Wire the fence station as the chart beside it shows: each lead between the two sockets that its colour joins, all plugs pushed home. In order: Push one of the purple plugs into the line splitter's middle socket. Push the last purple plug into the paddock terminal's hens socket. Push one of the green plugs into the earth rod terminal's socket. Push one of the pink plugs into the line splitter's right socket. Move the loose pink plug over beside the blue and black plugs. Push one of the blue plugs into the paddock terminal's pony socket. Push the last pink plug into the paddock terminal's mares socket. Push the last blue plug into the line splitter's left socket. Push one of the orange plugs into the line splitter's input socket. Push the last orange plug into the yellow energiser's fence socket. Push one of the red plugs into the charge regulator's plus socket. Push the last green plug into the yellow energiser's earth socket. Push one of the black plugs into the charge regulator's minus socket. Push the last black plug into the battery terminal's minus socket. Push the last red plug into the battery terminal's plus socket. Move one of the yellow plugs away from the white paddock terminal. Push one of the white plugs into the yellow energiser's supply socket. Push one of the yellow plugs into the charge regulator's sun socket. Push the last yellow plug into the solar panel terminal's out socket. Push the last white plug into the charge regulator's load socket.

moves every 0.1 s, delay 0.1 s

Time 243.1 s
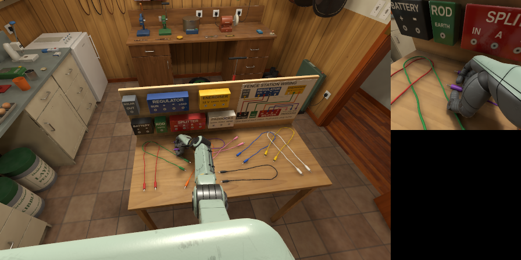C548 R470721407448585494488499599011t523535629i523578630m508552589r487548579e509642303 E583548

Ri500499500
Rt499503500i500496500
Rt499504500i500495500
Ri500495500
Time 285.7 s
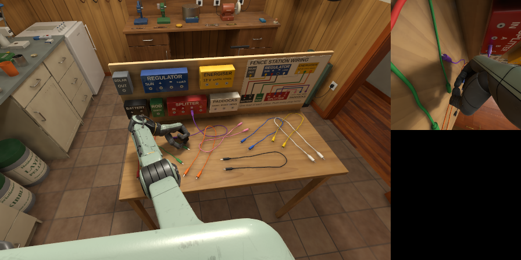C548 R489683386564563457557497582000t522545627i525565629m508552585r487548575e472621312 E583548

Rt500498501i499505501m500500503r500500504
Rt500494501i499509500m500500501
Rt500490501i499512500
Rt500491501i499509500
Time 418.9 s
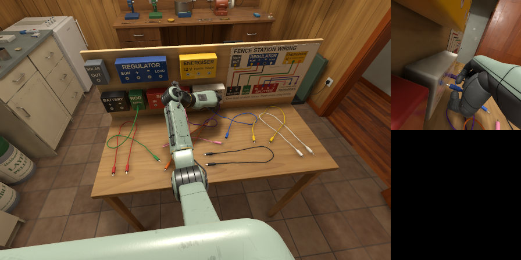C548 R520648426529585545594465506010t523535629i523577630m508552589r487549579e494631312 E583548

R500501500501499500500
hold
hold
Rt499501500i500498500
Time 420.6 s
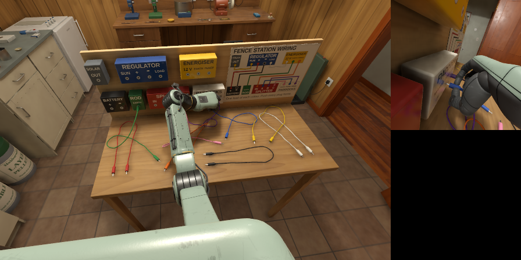C548 R520649426528584547593465507000t523542627i526567630m508553585r487549575e494633310 E583548

Rm500500496r500501497
R500499501m500500496r500501497
R500499503
R499499503m500501497r500501497
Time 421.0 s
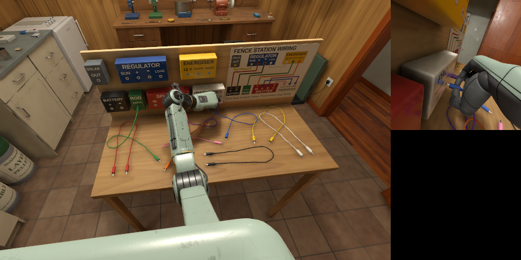C548 R520649426528584547593465507000t522542628i525567630m508553579r487550571e495633310 E583548

R499500504
R499500505
R499500504r500501499
R499500504
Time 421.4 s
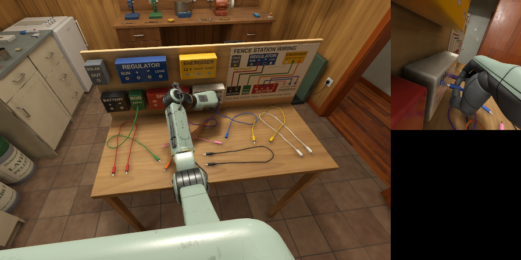C548 R520649428528584547593465507000t521543628i525567630m509554576r487551568e494632311 E583548

R499501506
R499501507
R498501508
R498501508
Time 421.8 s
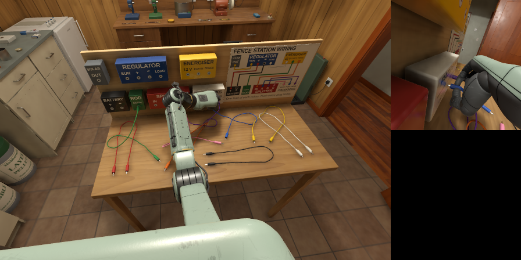C548 R520648429528584547593465507000t520543627i525567630m509554576r487551568e494631312 E583548

R498501509
R498501510
R498501510
R499502508
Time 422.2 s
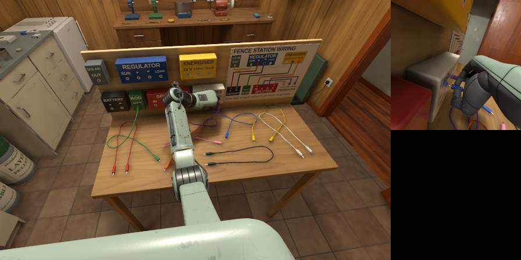C548 R520648430528583548593465506000t519543627i525567630m509554576r487551568e494630314 E583548

hold
hold
R500502503t502507497i501492496
R500502501t500501500i500499500
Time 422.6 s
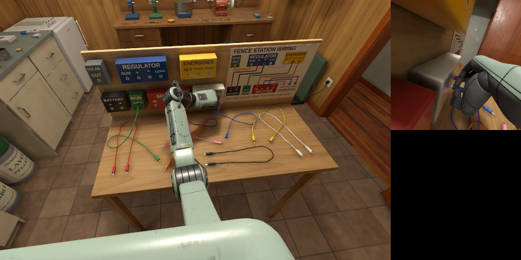C548 R520648430528583548593465506000t519543627i525567630m509554576r487551568e494629314 E583548

Rt500499500i500501500
R500503501
R500502498t500499500i500501500
R501502495t500499500
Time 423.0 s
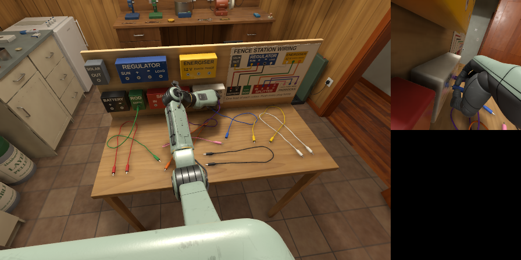C548 R520648430528583548593465507001t519541627i524569630m509554576r487551568e494630313 E583548

R501502493t500495500i499505500m500500501r500500501
R502501492t502493501i499507500m500499506r500498505
Ri499507500m500500507r500499506
R500500498t502499501i500503500m499500507r500499507
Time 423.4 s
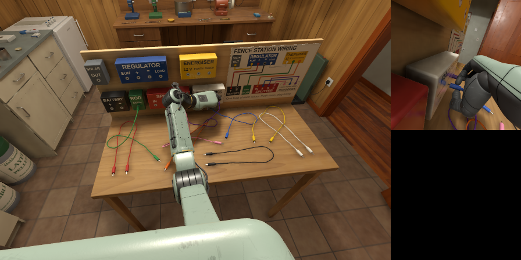C548 R520649427528584547593465507008t520537628i524574630m509553578r487551569e495632311 E583548

Rt501502500m499500507r500499506
Rt501502500i500499500m500499506r500498505
Rr500499504
Rt500504500i500495500m500500502r500500502
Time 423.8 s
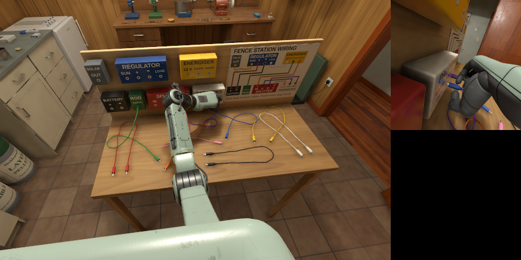C548 R520649426528584547593465507009t522536628i524577630m508552588r487549578e495633310 E583548

hold
Rt500503500i500495500
Ri500495500
Rt500501500i500495500
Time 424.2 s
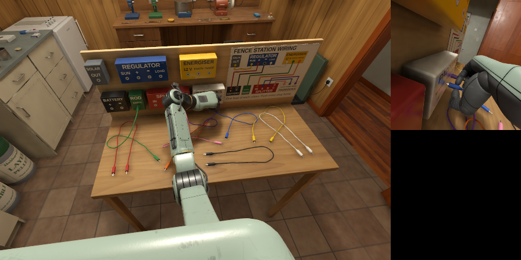C548 R520649427528584547593465507003t522540629i524572630m508552590r487549580e494633310 E583548

Rt500502500i500498500
Rt501501499i501498499
Rt501507496i501492495m500500497r500500497
Rt502513493i503487492m500500496r500500496
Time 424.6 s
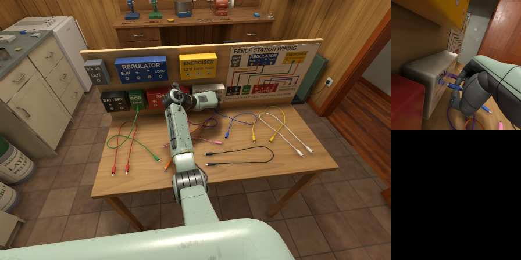C548 R520649427528584547593465507001t522540629i524570631m508552590r487549580e494633310 E583548

Rt502514493i503486492m500500496
Rt502515494i503486493m500500496r500500497
Rt501514494m500500496r500500497
Rm500500496r500500497
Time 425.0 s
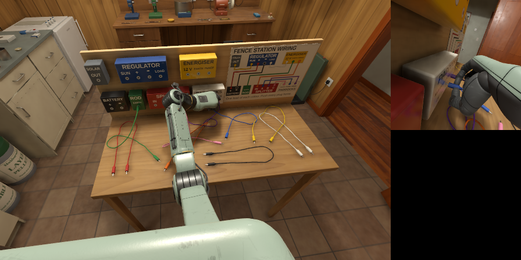C548 R520649426528584547593465507000t523543627i529568630m508552585r487549576e494633310 E583548

Ri493485490m500500496r500500497
Rt501513493m500500496r500501497
hold
Rt504513494m500501497r500501497
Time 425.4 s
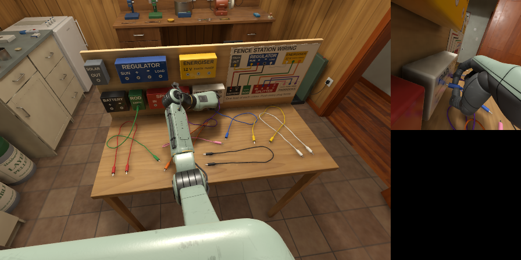C548 R520649427528584547594465506000t522543627i530568631m508553579r487549572e494632310 E583548

hold
hold
R500501500m500501499r500502498
R499501500
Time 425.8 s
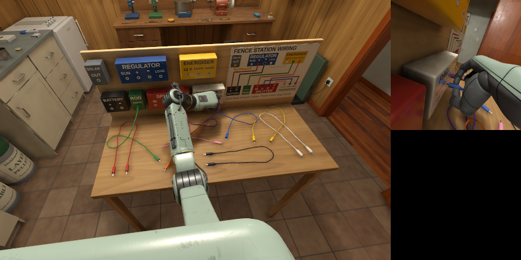C548 R520649427528584547593465507000t522543627i529568631m508554576r487550569e494632310 E583548

R499501501
R499501502
R499501503
R499502504
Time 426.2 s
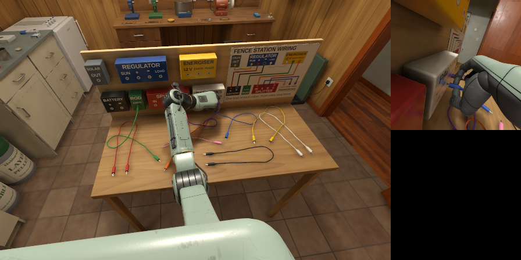C548 R520649427528584547593465507000t522543627i529568631m508554576r487552567e494632311 E583548

R499502504
R498502505
R498502506t506513495
R498502506
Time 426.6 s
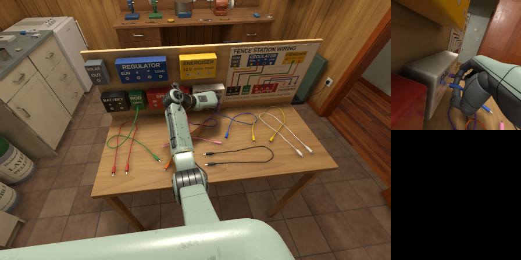C548 R520649428528583547593465506000t521544627i528568631m508554576r487552567e494632312 E583548

hold
hold
R498502507
hold
R498502508
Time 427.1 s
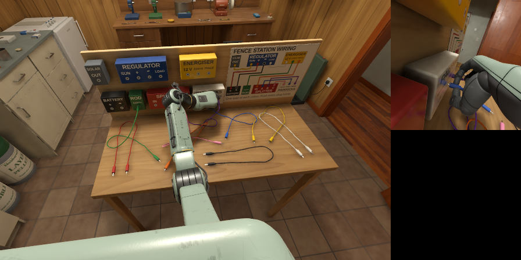C548 R520649428528583548593465506000t522543627i528568630m508554576r487552567e494631312 E583548

R498503509
R498503509t502513494i499485492
R497503509
hold
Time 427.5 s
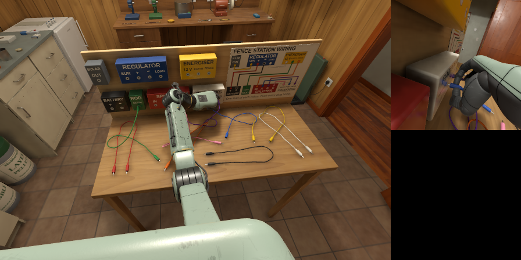C548 R520649429528583548593465506000t521543627i529568630m508554576r487552567e494631313 E583548

hold
hold
R498502506t502507498i498491496
R499501504t501500500i500499500
R500500502t500499500i501500500
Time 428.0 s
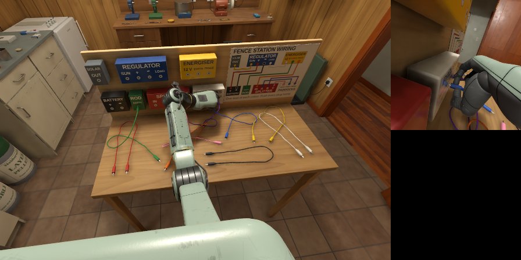C548 R520649429528583548594465506000t519543627i528568631m508554576r487552567e494630313 E583548

R500500500i501501500
Rt500500499
Rt501499500i500501500m500500501r500500501
R501500500t501495501i500506500m500499503r500499502
Rt502493501i496508499m500498508r500497507
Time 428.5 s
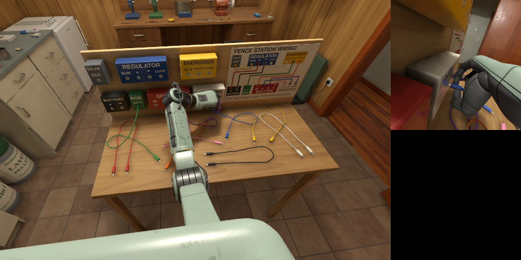C548 R520649428528584547593465507002t520541627i530570631m508554576r487552567e494631312 E583548

Rt502495501i495506499m500498509r500497508
Rt502499501i497501500m500499508r500498508
Rt501501501i498499501m500500505r500500505
Ri498499500m500501503r500500503
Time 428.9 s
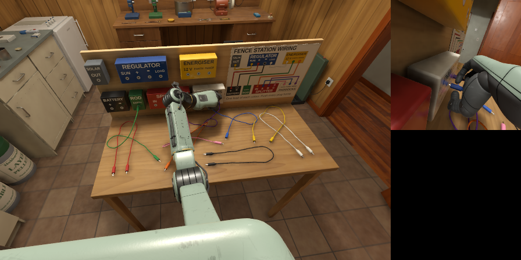C548 R520649428528584547593465507010t522535628i525578630m508552586r487548576e494631312 E583548

R500499498r500500502
R500499495m500500501
R500500493m500500501
R501500491
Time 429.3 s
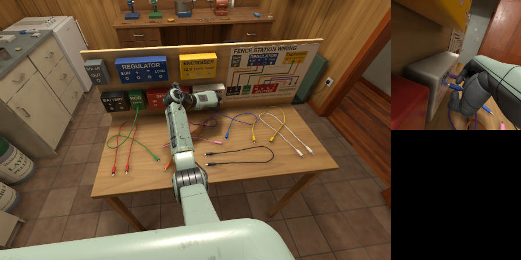C548 R520649427528584547593465507009t522536629i523577630m508553589r487548579e495632311 E583548

R501500491
R501499493
R501500495
hold
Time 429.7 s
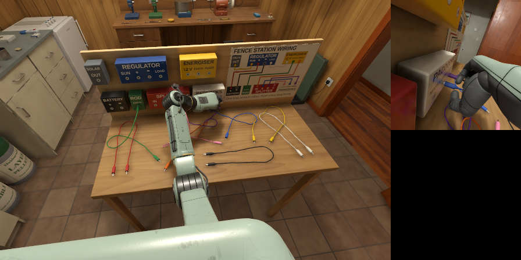C548 R520648424528584547593465507009t522536629i523577630m508553589r487548580e495635308 E583548

hold
hold
Rt500503500i500497500
Rt500504500i501495500
Rt500504500
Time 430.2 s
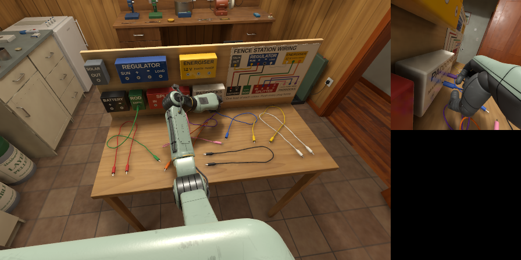C548 R521649423528584547593465507007t522538629i524575630m508553589r487548580e495635308 E583548

Ri501495500
Ri500495500
Rt500502500i500495500
Rt500503500i500495500
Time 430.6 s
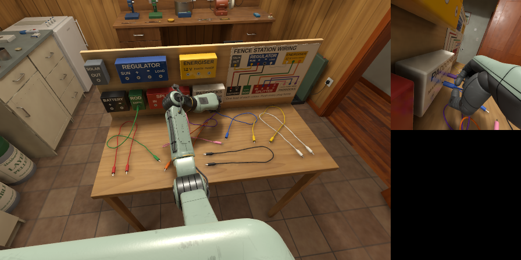C548 R521649423528584547593465507001t522541629i524569631m508553589r487548580e495635308 E583548

Rt500504500i501495500
Rt500504500i500501500
Rt500502499i500498499
Rt501506497i501493497m500500497r500500498
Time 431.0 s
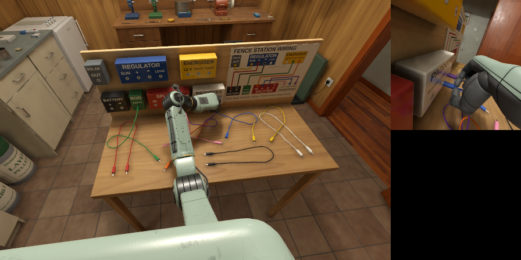C548 R521649423528584547593465507000t522544629i525567631m508553589r487548580e495635308 E583548

Rt501509495i502489495m500500496r500500496
Rt501510494i502489494m500500496
Rm500500496r500500496
Rt501507496i502493496m500500496r500500497
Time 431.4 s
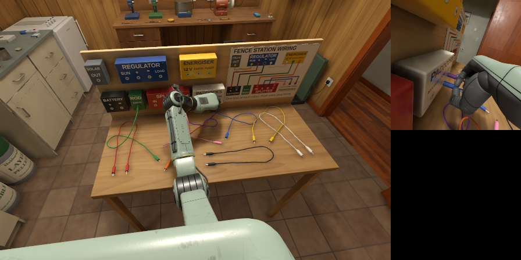C548 R521649423528584547593465507000t522544629i525565631m508553585r487548576e495635308 E583548

Rt500504498i501495498m500500496r500500497
Rm500500496r500501497
Rt500505497m500500496r500501497
Rm500500497r500501497
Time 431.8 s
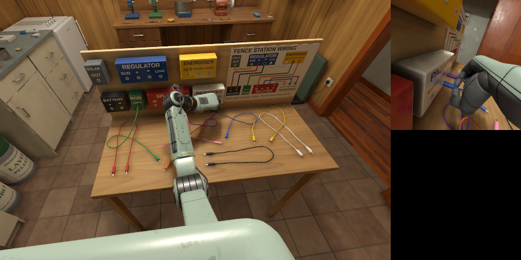C548 R521649423528584547593465507000t522544629i525565631m508553580r487549571e495635308 E583548

Rm500501497r500501497
hold
R500500501
R499500502r499502499
R499500503t501506497i501494497
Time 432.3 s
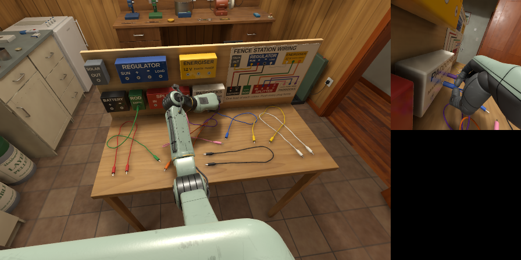C548 R521649424528584547593465507000t522544629i525565631m508554576r487550568e495635308 E583548

R499500504t501507497i501493496
R499500505t501508497i501492496
R499501506t502509496i502491495
R499501507t502510495i502490495
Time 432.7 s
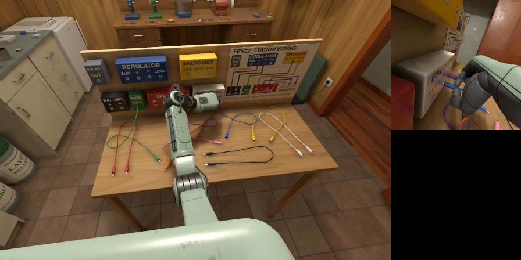C548 R521648424528584547593465506000t521544628i525565631m508554576r486552567e495635309 E583548

R498501507t502511495
R498501508i502490495
hold
hold
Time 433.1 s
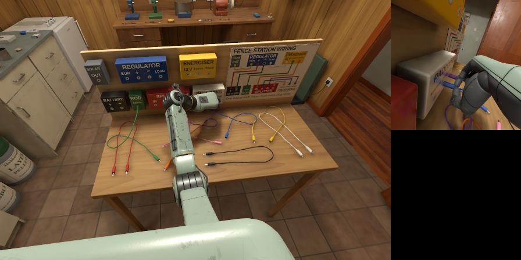C548 R521649425528584547593465506000t521544628i525565630m508554576r486552567e495634310 E583548

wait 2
R498501506
R498502506
R498502507
hold
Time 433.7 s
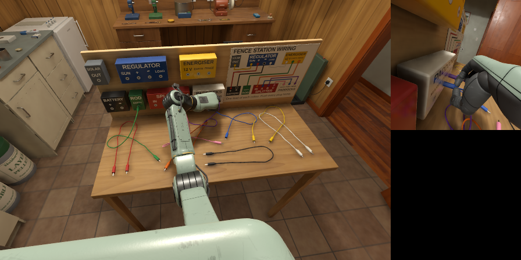C548 R521649426528583547593465506000t521545628i525565630m508554576r486552567e495634310 E583548

hold
R498501505
R498501504
R498501503
R499500501
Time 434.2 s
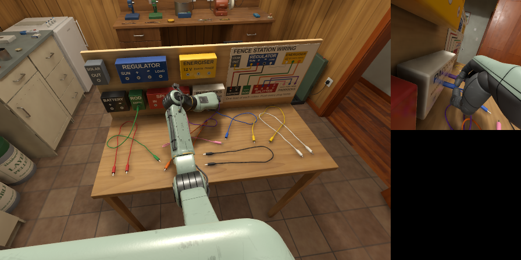C548 R521649425528583548593465506000t521545628i525565630m508554576r486552567e495634310 E583548

R499500500
R499501499
hold
hold
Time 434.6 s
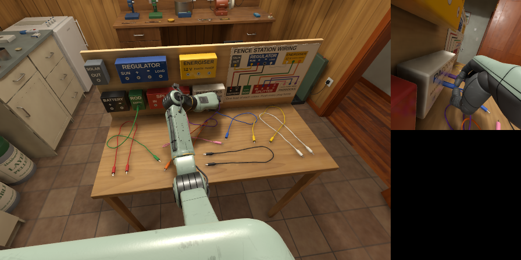C548 R521649425528583548593465507000t522545629i525565631m508554576r486552567e495635309 E583548

R500500499
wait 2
R499500500t501506496i501495496m500499503r501498503
R499500501t500497500i499505499m500500507r500499506
Rt500491500i498511500m500499512r500497510
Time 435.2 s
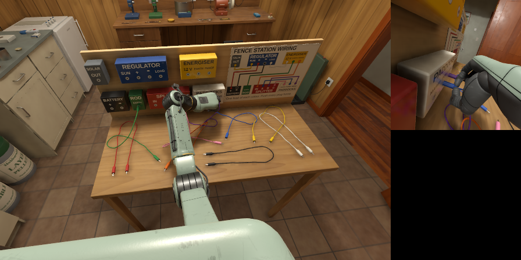C548 R520649425528584547593465507000t522545628i525565630m508553578r486551569e495634309 E583548

Rt500490501i498512501m500499509r500499507
Rm500500506r500499506
Rt500498500i499503500r500499503
hold
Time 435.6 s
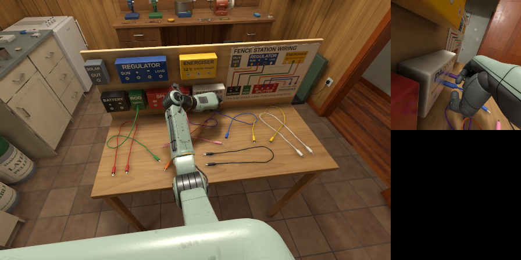C548 R520649425528584547593465507011t522535629i523578631m508552589r486549579e495634309 E583548

Ri500499500
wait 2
R499496498
R498492495
R498489489
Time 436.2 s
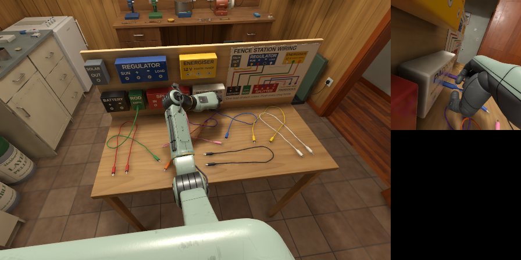C548 R520648424528584547593465507010t522535629i523577631m508553589r486548580e495634309 E583548

R498487483499499500500
R500491478495496498500
R502496476491492496500
R503499478490490495500
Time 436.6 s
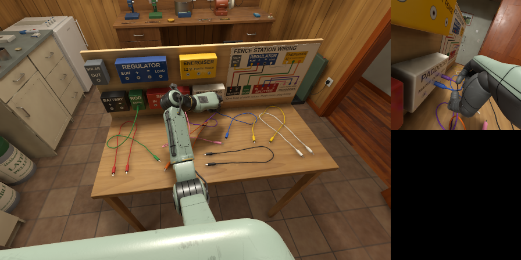C548 R519644416527585544592464513010t522535629i523577631m508553589r486548580e495638305 E583548

R503500481489490495500
R503501483488490495500
R503501484489490495500
R504503484489490496500
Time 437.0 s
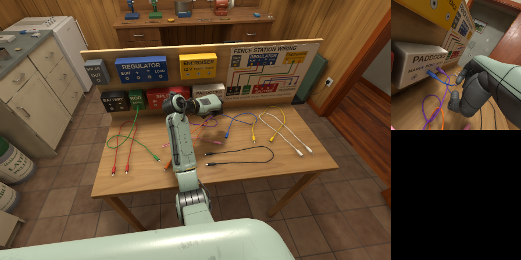C548 R520644407527590534586461534010t522535629i523577631m508553589r486548580e497644299 E583548

R506503485489490496500
R506505486489489495500
R506507487489489495500
R507508487489490495500
